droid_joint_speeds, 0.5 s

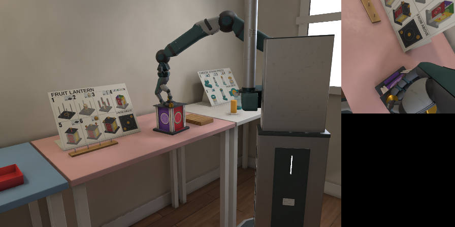R joints -89 47 74 59 13, 49 569 175, -15 -58 -80, 20 78 -60, 13, tips 16 33 124, 21 59 125, 4 63 126. Torso joints 691. Base. Camera -1225 225 437, 94 25 -24, 25 -97 -4

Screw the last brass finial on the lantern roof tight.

[-0.10, 0.03, -0.08, 0.05, -1.35, 0.70, 0.000, -0.022, 0.002, 0.001, 0.026, 0.001, -0.001, 0.023, 0.002, 0.000, 0.000, 0.000, 0.000]
